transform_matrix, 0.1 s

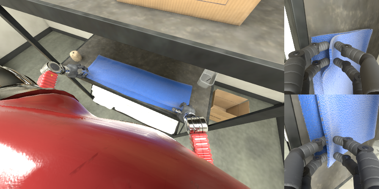R 372 -130 892, 59 8 -80, 80 -2 60, 5, tips 19 -11 147, 18 10 146, -18 11 146, -18 -11 147. L 354 660 895, 64 0 -76, 76 -1 64, 8, tips 19 12 147, 18 -12 146, -18 -11 146, -18 12 147. Head 25 63. Camera 70 26 1515, 41 19 -89, 42 -91 0
right matrix: -0.029 0.803 0.595 0.372 0.997 -0.023 0.080 -0.130 0.078 0.595 -0.800 0.892; gripper: 0.005; thumb: 0.019 -0.011 0.147; index: 0.018 0.010 0.146; middle: -0.018 0.011 0.146; ring: -0.018 -0.011 0.147
left matrix: 0.005 0.764 0.645 0.354 1.000 -0.006 -0.001 0.660 0.003 0.645 -0.764 0.895; gripper: 0.008; thumb: 0.019 0.012 0.147; index: 0.018 -0.012 0.146; middle: -0.018 -0.011 0.146; ring: -0.018 0.012 0.147
head: 0.428 1.100

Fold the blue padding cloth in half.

right matrix: -0.029 0.803 0.595 0.366 0.996 -0.024 0.081 -0.130 0.079 0.595 -0.800 0.896; gripper: 0.012; thumb: 0.019 -0.013 0.147; index: 0.018 0.014 0.146; middle: -0.018 0.013 0.146; ring: -0.018 -0.013 0.146
left matrix: 0.005 0.764 0.645 0.350 1.000 -0.005 -0.002 0.661 0.002 0.645 -0.764 0.898; gripper: 0.013; thumb: 0.019 0.014 0.147; index: 0.018 -0.014 0.146; middle: -0.018 -0.014 0.146; ring: -0.018 0.014 0.147
head: 0.429 1.100
